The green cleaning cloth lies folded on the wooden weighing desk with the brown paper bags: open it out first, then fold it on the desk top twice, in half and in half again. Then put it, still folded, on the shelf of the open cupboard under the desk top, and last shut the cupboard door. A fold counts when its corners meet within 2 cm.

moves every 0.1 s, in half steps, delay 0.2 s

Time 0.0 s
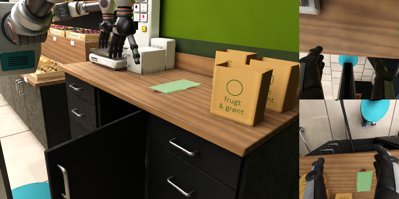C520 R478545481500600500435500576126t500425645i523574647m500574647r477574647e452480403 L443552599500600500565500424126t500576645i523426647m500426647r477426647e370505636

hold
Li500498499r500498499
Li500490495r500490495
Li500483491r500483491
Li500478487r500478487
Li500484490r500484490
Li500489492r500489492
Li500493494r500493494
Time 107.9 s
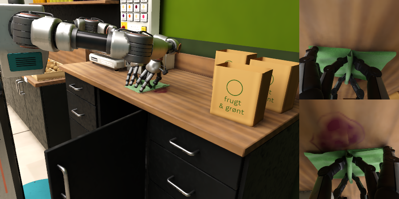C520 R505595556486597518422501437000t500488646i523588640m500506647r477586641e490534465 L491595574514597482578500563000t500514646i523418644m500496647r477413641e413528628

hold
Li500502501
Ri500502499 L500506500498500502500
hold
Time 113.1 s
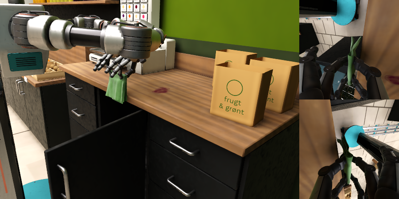C520 R472577527459591493434465433000t500489646i523581643m500507648r477582643e490527448 L456576545486591461577535554001t500513646i523418643m500495648r477413642e411525631

R551528543t500513494m500482491 L551526541496500503500t500489495i500503501m500516492r500497498
R549530543496500503500t500514494m500480490r500497501 L551530541496500503500t500488495m500518491
R549532543496500503500t500515493i500498501m500479489 L549532543498500502500t500486494i500503501m500520490r500497498
R551532545 L549530543498500502500t500485494m500521489
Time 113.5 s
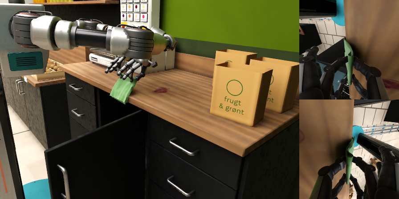C520 R483583537455588489437459434000t500489646i523580644m500507648r477579644e491530463 L468583555481589458576541551001t500513646i523419644m500495648r477414642e412531629

R551530545 L551528541
R549524541 L549524539
R544518538 L544520538
R537512533 L537514531504500497500i500501501m500522489
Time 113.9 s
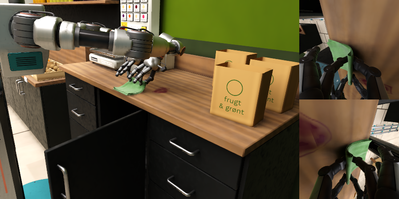C520 R494590547453587487438456435000t500489646i523578645m500507648r477578645e490533478 L479590565479587456575544550000t500513646i523421644m500495648r477414642e415535623

R528508526503500495500 L530508524503500495500
R517504516 L518502513503498495500
R507500505t500512495i500499500m500482492 L507500503t500488495m500518491r500498499
Rt500509497m500488495r500499501 Lt500491496m500513494
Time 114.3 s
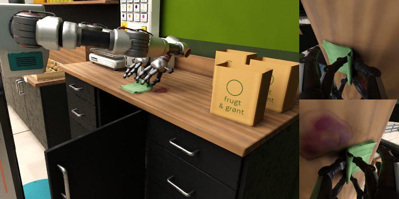C520 R503593554453588488438457434000t500489646i523578645m500507648r477578645e487534490 L488593572480588456575542550000t500513646i523422645m500495648r477414642e418536616

Rt500508497i500501499r500501500 Lt500492497i500499499m500512495r500497498
Ri500503499r500502499 Li500497498r500497498
Ri500504499m500488495r500503499
R500498500502500498500t500505497i500506497m500492496r500506497 L500498500502500498500t500494497i500494497m500508496r500496497
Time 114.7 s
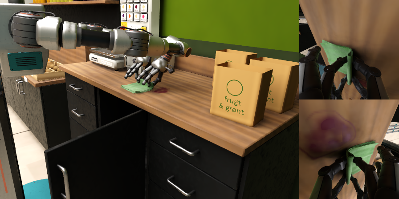C520 R504593554454588488437459434000t500489646i523578645m500507648r477578645e487534491 L488593572481588457575541551001t500513646i523422645m500495648r477412640e419535615

R500496500503502495500t500496499i500513493m500503498r500513493 L500496500503498495500t500502498i500488494m500496498r500495496
R500496502503502495500t500488499i500517489m500513499r500516490 L500496502503498495500t500509499i500482489m500485499r500489491
R502498502t500487499i500516489m500516499r500515490 L502496502t500511499i500484490m500482499r500489491
R511500508505502495500t500488500i500511491m500515500r500512491 L511500508505500495500t500511500i500488491m500484500
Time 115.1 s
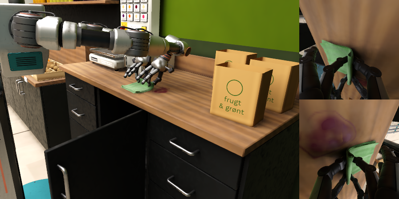C520 R504593554456589490436461434002t500488645i523587640m500508647r477587641e487533489 L489593572483589458576538553002t500514645i523413641m500494647r477408637e418535617

R521502517510504488500t500493500i500507494m500508500r500508493 L521502517511498490500t500506500i500493494m500492500
R528502522514504484500t500497500 L528502524514494484500
R535504527517506479500 L531502530517492477500
R535498527519508477500 L529496532519494477500
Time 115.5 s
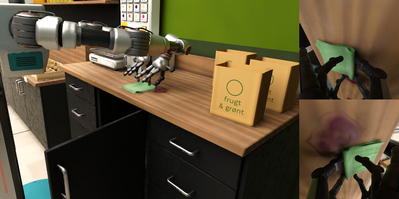C520 R507593557462592496432469433029t500476645i523601630m500523646r477601631e488532488 L492593575489592464577531556029t500524645i523399631m500477647r477398630e418533617

R530488522519506479500r500502498 L527488528519494479500
R522472511516504483500 L517474518514494484500
R512456502510504488500 L503458510509496491500
R506454497505502493500r500502498 L497454507505498493500
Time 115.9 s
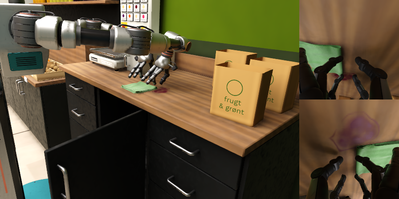C520 R514591563477597510426489434030t500475645i523602629m500523646r477598633e489531485 L498591582506597476578510562029t500524645i523398629m500477647r477398629e417528621

R504460497503502495500 L497458505503500495500
R504474499r500505496 L499474504504500497500
R502492498502500500500
R500500500
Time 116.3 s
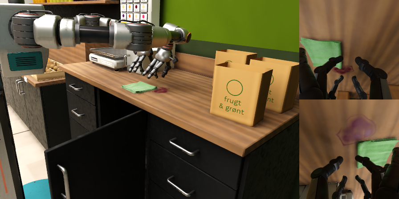C520 R516582563483597514424496435030t500475645i523602629m500523646r477597634e490526480 L498582583512597480577504564029t500524645i523398629m500477647r477398629e415522625

hold
R498500500t500499500m500501500r500502498 L498500500t500501500m500499500
R486502490498506498500 L485492506498508500500t500502500m500498500
R472506474495514497500 L468480515498520500500t500501500m500499500
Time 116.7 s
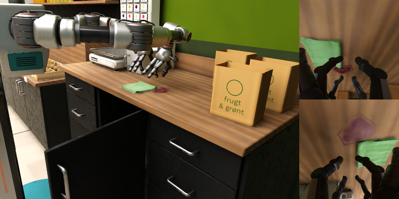C520 R516582563483597515424497435030t500475645i523602629m500523646r477601630e490525479 L498581583512597481577503564029t500524645i523398629m500477647r477398629e415521626

R457506458493522495500t500499500m500501500r500503498 L447470522500530498500t500504500m500496500
R446508450491526493500 L432460529500540498500t500501500m500499500
R441510444489528494500r500502498 L422454534498548500500t500506500m500494500
R441510444489530496500 L420454535498552500500t500501500m500499500
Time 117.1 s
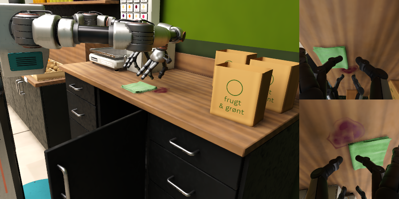C520 R509583556488598513416497445032t500474645i523602629m500524646r477601630e491525471 L490576587509597479587502549034t500527645i523398629m500475647r477398629e410519633

R441510446489530496500 L429458527502558500500t500505500m500495500
R443512446489528496500 L442464519508566499500
R452514453489522496500 L457470511512570496500
R462520465491516497500e499492480 L466474505514572496500
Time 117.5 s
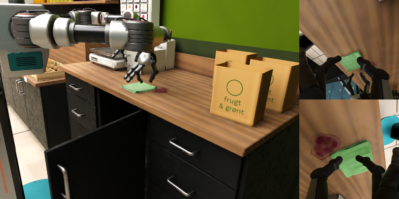C520 R496585544496600508406499466033t500474645i523602629m500524646r477603629e491523458 L473567594502597478600500509041t500530645i523398629m500471647r477398629e400515645

R476526477496510499500e498500488 L468476505516572496500e496470499
R486528488 L468478505516570496500
R493520495498500502500 L478484503510550498500
R498508498 L492494501504520499500
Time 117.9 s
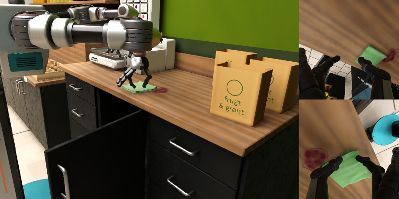C520 R488590537499600504403500476033t500474645i523602629m500524646r477603629e490522452 L465561596497599489589498455045t500532645i523398629m500469647r477398629e397510646

hold
hold
R500506500 L486490502506530499500
R500512502 L474480502512560496500
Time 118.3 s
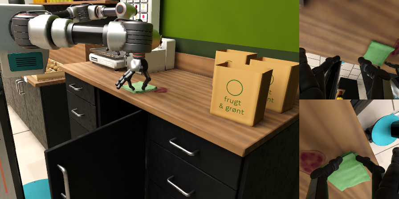C520 R488592536498600503403499476033t500474645i523602629m500524646r477603629e490524452 L463560596496600493581499441045t500532645i523398629m500469647r477398629e397507646

R498514502 L474480500515570494500
R498514502502500498500 L478482499519570495500
R498512502 L485486496524568496500
R498510502 L491488493526568496500
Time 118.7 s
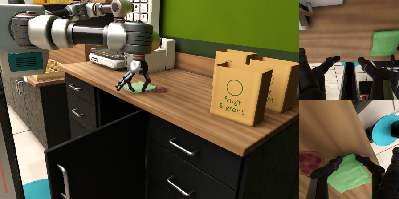C520 R488595537499600503403499476033t500474645i523602629m500524646r477603629e490525453 L458556597499600504548504412045t500532645i523398629m500469647r477398629e395504647

L491490491528568496500
Rt500501500m500499500 L491490493528566496500
R502506500498496500500t500504499i500499501m500494499r500499501 L493490493526566496500
R504506499498492500500t500509498i500496504m500488497r500494505 L493490493526564496500e491472497
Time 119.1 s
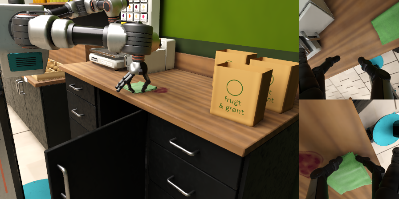C520 R487596537499600504403500476032t500474645i523602629m500524646r477603629e490525453 L456553595510597522498522403045t500532645i523398629m500469647r477398629e395499645

R504506499500494500500t500512497i500494505m500483495 L493492493524560496500e488472500
R502504500500496502500t500512497i500494505m500485495r500494505 L493492495520554497500
R502502500500492502500t500509498i500494505m500490497r500494505 L493494497518546497500
R502502500500490500500t500505499i500495504m500497500r500494504 L494494499516538498500
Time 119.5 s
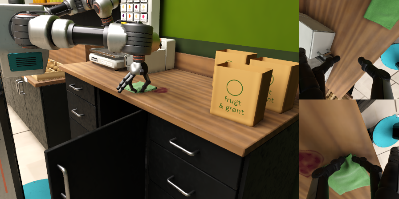C520 R488596537499600503404500473013t500481643i523598633m500512643r477598633e490525453 L454551594526591532455541421045t500532645i523398629m500469647r477398629e394493644

R502502500500492500500t500500501i500498501m500502502r500498501 L495496497512530498500
R502500500t500495502i500504496m500509504r500505496 L497496496508524499500
Rt500492503i500508493m500512504r500510492 L500498500504514499500
Rt500491503i500509493m500512504 L500500500
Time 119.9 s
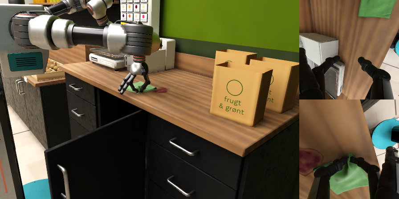C520 R488596537499600503406500467004t500486642i523593637m500508643r477593637e490526453 L453550593537587533436549441045t500532645i523398629m500469647r477398629e391491646

Rt500491502m500511503 L500500500
Rt500492502m500510503
Rm500510503
Rt500494502m500510503
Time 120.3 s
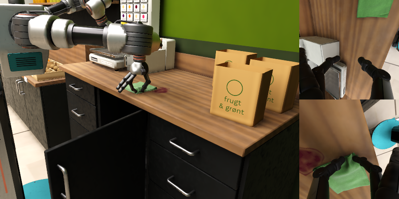C520 R489596537499600503406500467019t500480644i523603629m500517645r477602630e490526453 L453549593539587532434550444045t500532645i523398629m500469647r477398629e390490646

hold
Rm500510502
Rt500496501m500509502
R502502500
R502494500
R500486502t500494500m500512502
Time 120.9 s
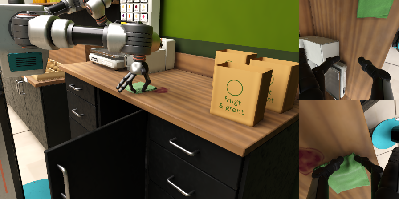C520 R489595537499600503406500467027t500477645i523603629m500521646r477602629e490525453 L453549593538587532434550444045t500532645i523398629m500469647r477398629e390490646

R499480504500498500500t500496499m500508500
R497480509t500498499m500501499
R498484512m500496498
R500486514m500495499
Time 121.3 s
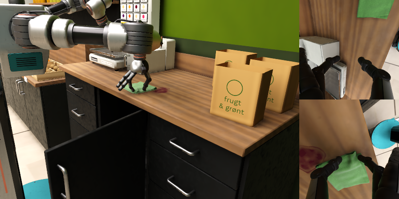C520 R489593537498600503406500466042t500472646i523603629m500532648r477602629e490524453 L453550593538587532434550444045t500532645i523398629m500469647r477398629e390490646

R500488512
R499492508498498500500
R499496504
hold
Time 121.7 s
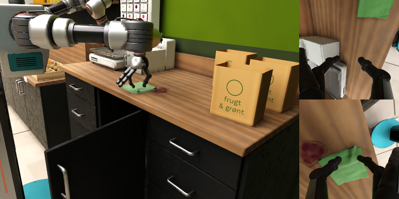C520 R488589540498600503406500466039t500471645i523603629m500528647r477602629e491523455 L453550593538587532434550444045t500532645i523398629m500469647r477398629e390490646

hold
R508482487502490502500
R518462473503478504500
R526444460503466504500
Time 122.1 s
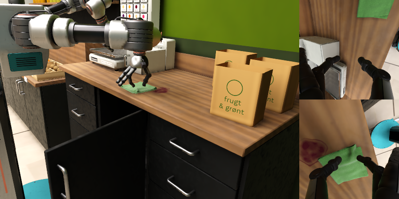C520 R488589540498600502406499465038t500472645i523603629m500527647r477602629e491523456 L453549593538587532434550444045t500532645i523398629m500469647r477398629e390490646

R533432448503458504500t500501500m500499500 L501502496t500497500m500503500
R535428440507454503500 L509510482497504505500t500498499m500503499
R532434432509452503500t500503500m500497500 L521518464493508509500t500494499i500502502m500509498r500502502
R526456421516452496500t500503499m500496499 L532528446490512514500t500496500i500499500m500504500r500500499
